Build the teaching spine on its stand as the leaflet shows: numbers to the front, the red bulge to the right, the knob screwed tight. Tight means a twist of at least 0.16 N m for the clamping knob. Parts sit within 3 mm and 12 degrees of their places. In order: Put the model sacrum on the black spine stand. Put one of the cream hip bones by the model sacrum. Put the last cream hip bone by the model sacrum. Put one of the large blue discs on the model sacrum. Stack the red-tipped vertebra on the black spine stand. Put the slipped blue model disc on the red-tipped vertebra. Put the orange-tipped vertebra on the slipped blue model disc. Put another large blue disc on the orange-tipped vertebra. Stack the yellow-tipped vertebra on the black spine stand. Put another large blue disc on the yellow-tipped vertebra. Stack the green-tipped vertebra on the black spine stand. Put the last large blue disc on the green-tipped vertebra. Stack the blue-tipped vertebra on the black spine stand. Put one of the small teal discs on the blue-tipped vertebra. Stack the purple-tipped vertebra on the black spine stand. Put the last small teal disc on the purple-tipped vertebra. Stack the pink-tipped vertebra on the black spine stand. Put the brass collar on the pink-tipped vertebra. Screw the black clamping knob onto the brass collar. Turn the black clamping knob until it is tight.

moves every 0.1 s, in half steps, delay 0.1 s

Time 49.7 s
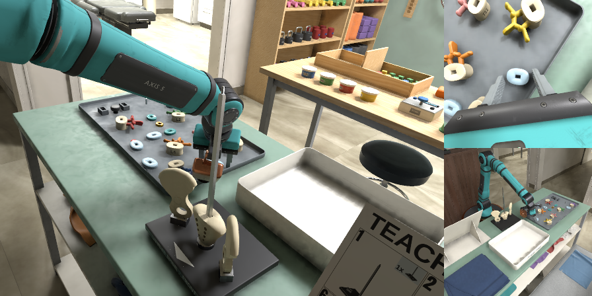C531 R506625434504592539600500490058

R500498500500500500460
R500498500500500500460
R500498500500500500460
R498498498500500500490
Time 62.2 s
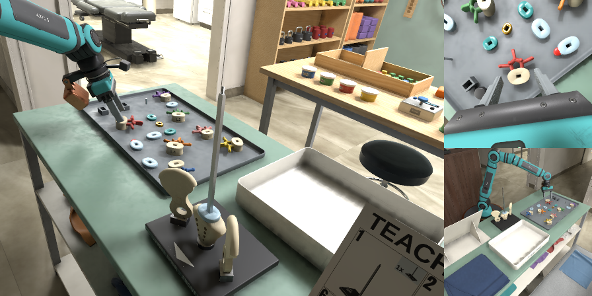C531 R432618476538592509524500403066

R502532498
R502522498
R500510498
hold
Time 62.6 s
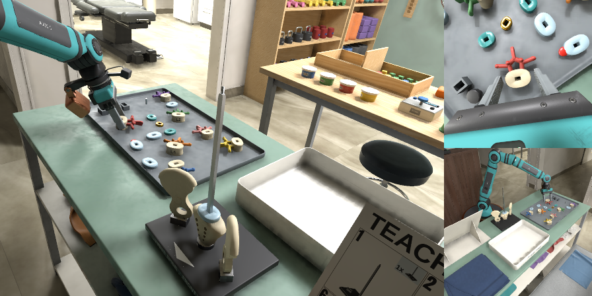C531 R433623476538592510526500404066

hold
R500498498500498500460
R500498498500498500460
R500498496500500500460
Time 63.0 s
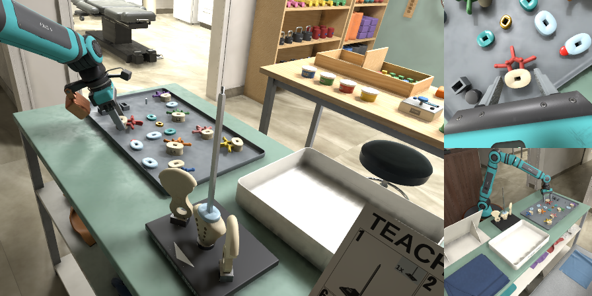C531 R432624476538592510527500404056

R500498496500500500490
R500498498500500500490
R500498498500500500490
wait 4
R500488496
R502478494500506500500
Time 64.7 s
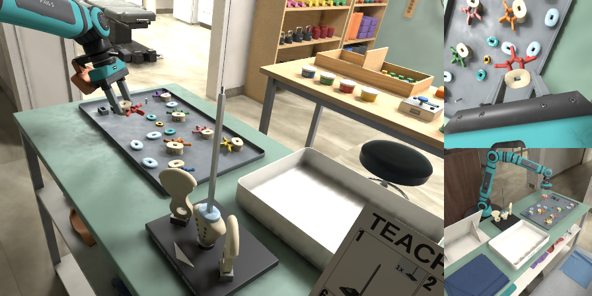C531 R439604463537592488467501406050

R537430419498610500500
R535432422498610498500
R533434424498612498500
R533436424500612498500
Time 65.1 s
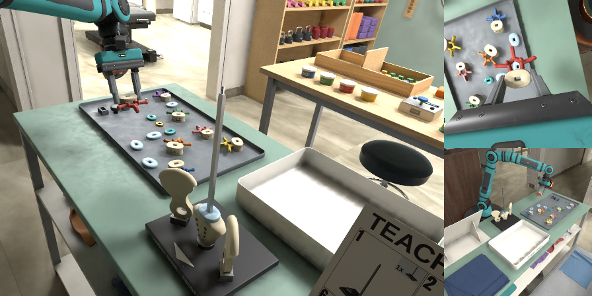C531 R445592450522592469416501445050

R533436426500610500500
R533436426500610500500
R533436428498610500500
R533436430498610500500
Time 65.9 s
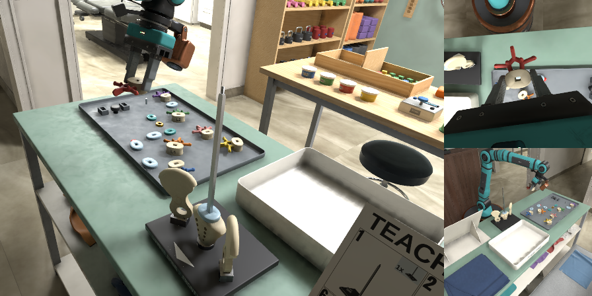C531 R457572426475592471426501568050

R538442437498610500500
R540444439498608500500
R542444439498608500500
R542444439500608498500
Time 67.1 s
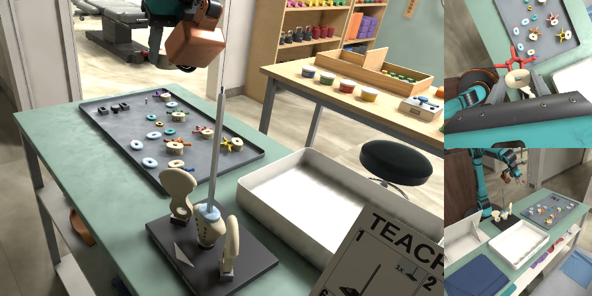C531 R480545394481592534591503542050

R555460424500610498500
R559464420500610498500
R561470414500608500500
R562478410500602498500
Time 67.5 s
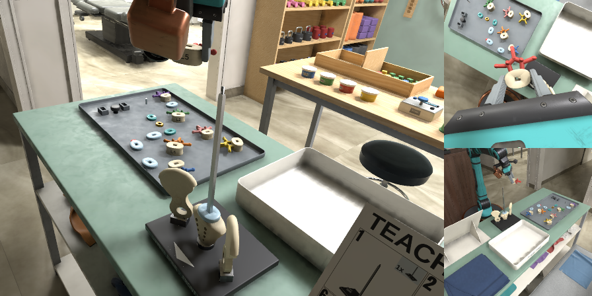C531 R490538381505592539597504477050

R558490412500588498500
R551498421500570498500
R538504439498548500500
R525506460498528500500
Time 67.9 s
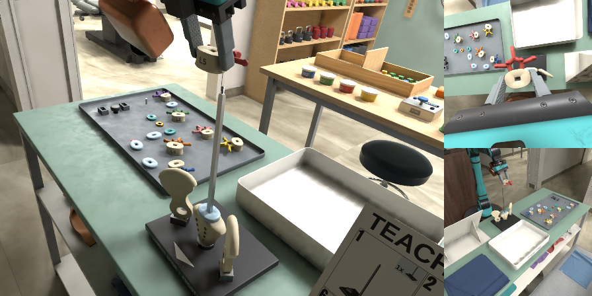C531 R500536367525592531571504430050

R513504479
hold
hold
hold
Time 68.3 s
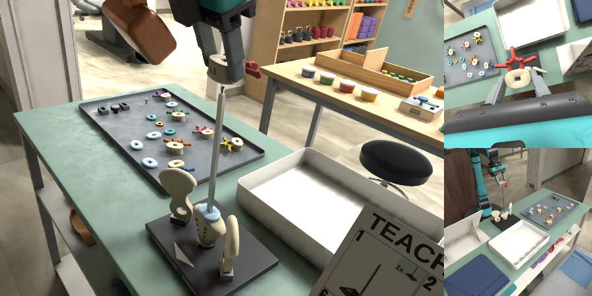C531 R504537361528592527562504422050

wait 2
R496498500
hold
R496500500
R496498500
hold
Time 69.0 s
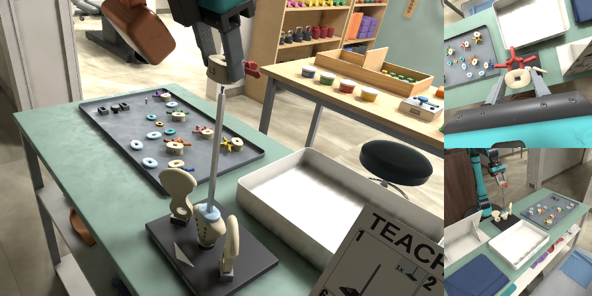C531 R504537362528592527562504422050

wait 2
R500500500500502500500
R500502500
R500510500
R500516500
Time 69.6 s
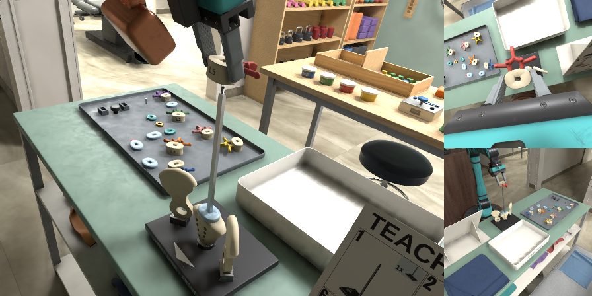C531 R504537362528592526561504421050

R500526500
R500534500
R498546500
R498560498
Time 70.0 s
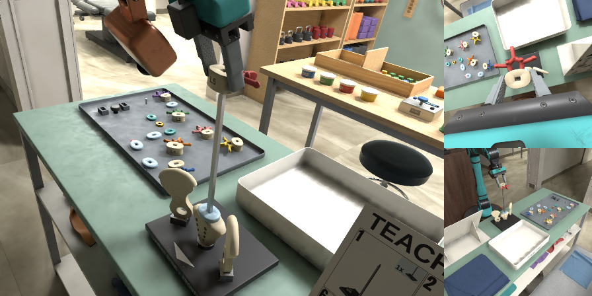C531 R504541362528592526561504421050

R496582498
R496602500
R496614500
R496620500
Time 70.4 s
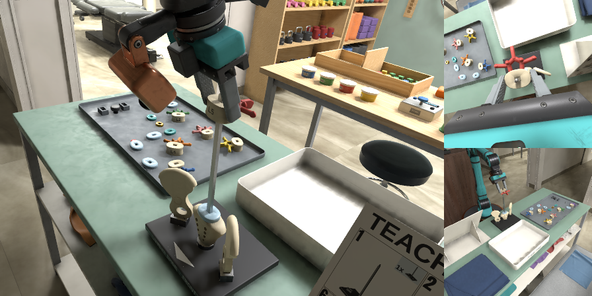C531 R504554362529592526561503421050

R494622500
R494622500
R494622500
R496618500
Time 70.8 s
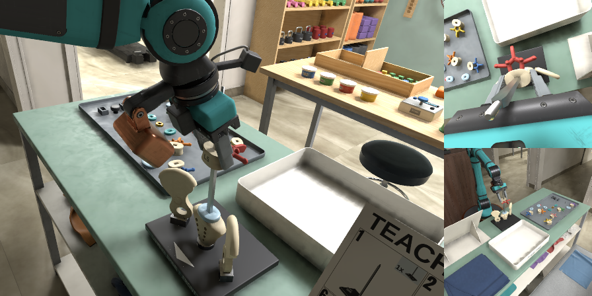C531 R504575362529592526561503421050

R496608500
R496592500
R494564500
R494536500
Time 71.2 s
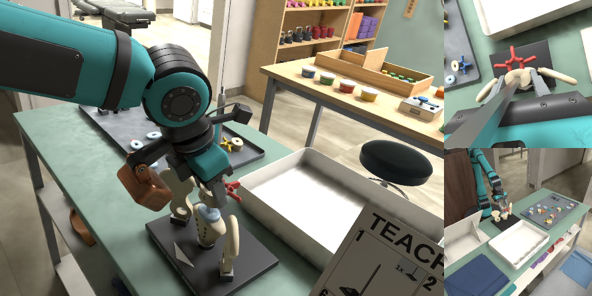C531 R504594362529592526561503421050

R494514500
R496504500
hold
hold
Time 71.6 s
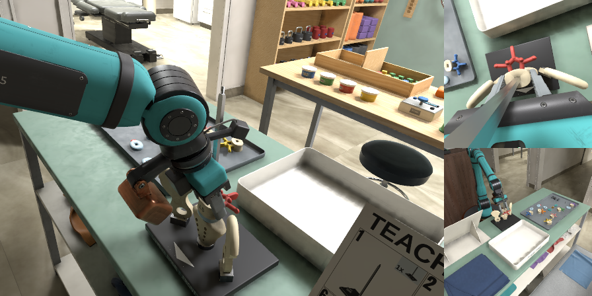C531 R504599362529592526561503421050

R496500500500500502516
hold
hold
hold
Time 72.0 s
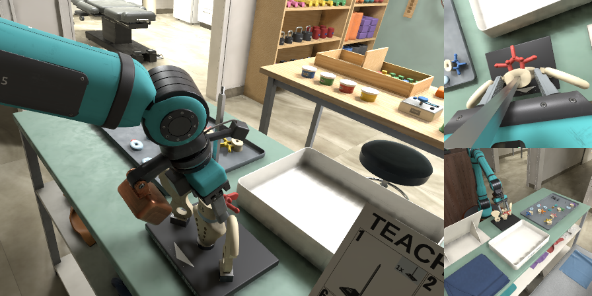C531 R504600362529592526561503421066

R498496498
R494492496502500500500
R490484493
R479472483504500502500
R468462472504500504500
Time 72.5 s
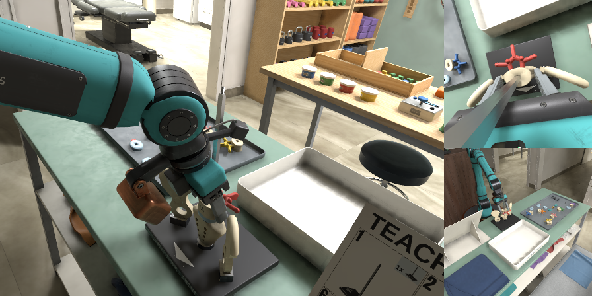C531 R503599362528592527561504421066

R449454459504498504500
R433452456504494504500
R414452476502486502500
R402458504500476500497
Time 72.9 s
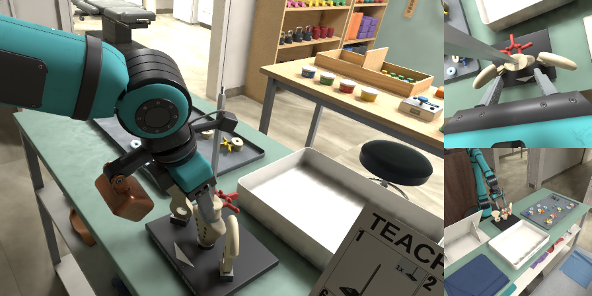C531 R496592356526592529562507422066

R399466551498464498500
R400474591498456498500
R410486624498448498500
R417496640498442500496
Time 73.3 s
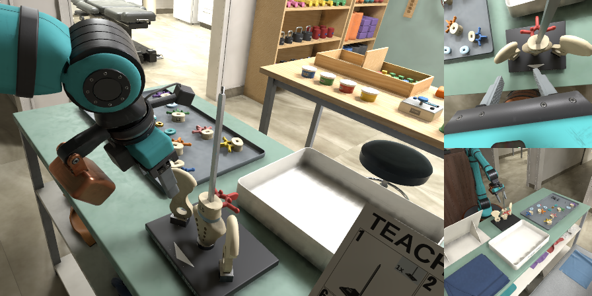C531 R480586361522592533575506434063

R428506649500440500500
R434516653500438498500
R438526654502438498500
R442534654502438498496
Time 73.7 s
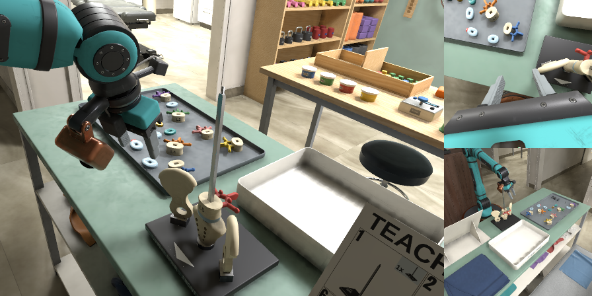C531 R467586386510592537593504463059

R448540654502438498500
R452548651502438498500
R456556649502438498500
R459564647502438498497
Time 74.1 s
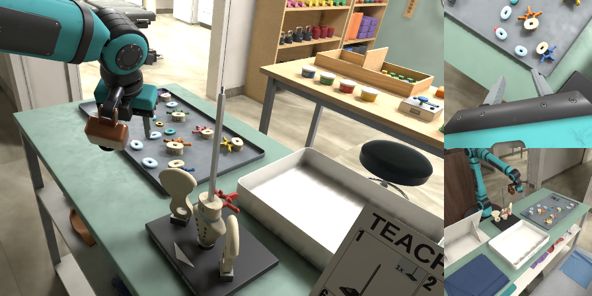C531 R458593412498592538600502498055

R463572641502440498500
R468580630502446498500
R473580608502454500500
R479574584504464500500
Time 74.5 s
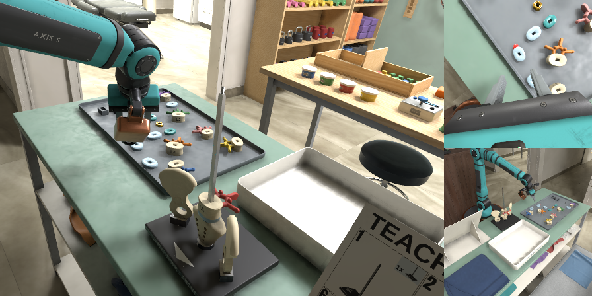C531 R451605436486593535594501533052

R487558553504476500500
R494540530502486500500
R499520512
R500508504
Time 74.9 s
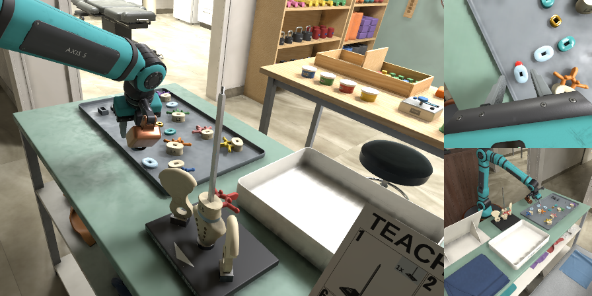C531 R449616448481592534587500549052

hold
hold
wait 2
R502496496
hold
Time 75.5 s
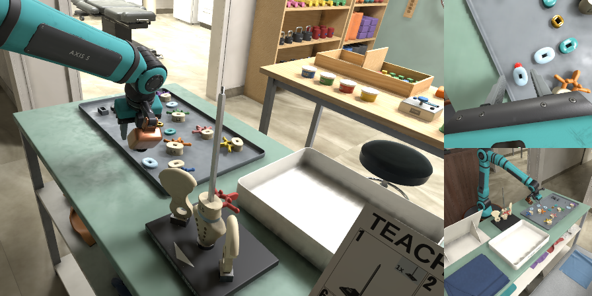C531 R449618449480592533587501550052

R502496496
hold
hold
R502506498502498500500
R504514498502496500500
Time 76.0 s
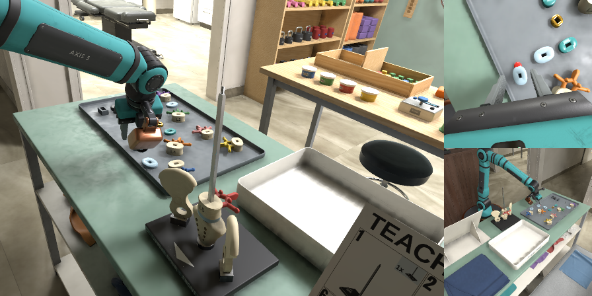C531 R449617448480592533587501550052

R504528496
R504536496500496500500
R502534496
R500524498
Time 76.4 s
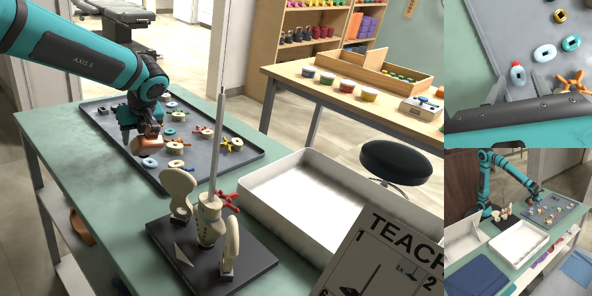C531 R450622448480592534586500551052

R500510498
R500502498
hold
R500498498500500500460
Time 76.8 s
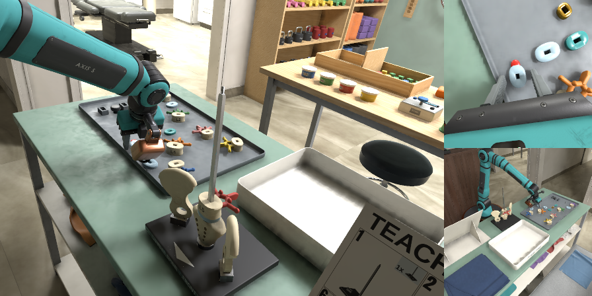C531 R450625448479592533585500552052

R500498498500500500460
R500496498500500500460
R500496498500500500490
R500496498500500500490
R498498498500500500490
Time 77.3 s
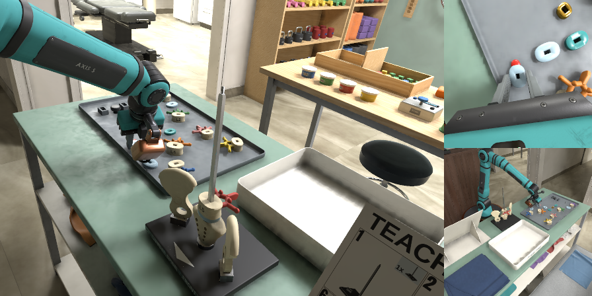C531 R450625448479592533585501552033

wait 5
R502488498
R502476494500496500500
R505452486500484498500
R510432473500470498500
R519410455498448498500
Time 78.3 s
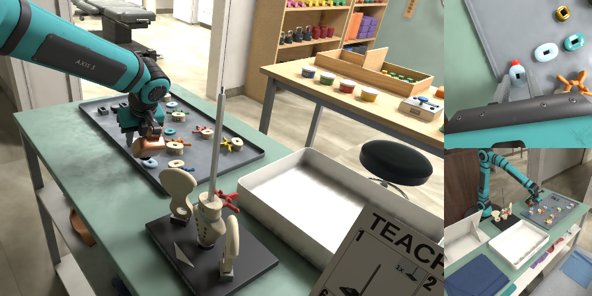C531 R450622447479592532584500554033

R528394438498428500500
R537388421496410498500
R542388413496398498500
R544390409496394498500
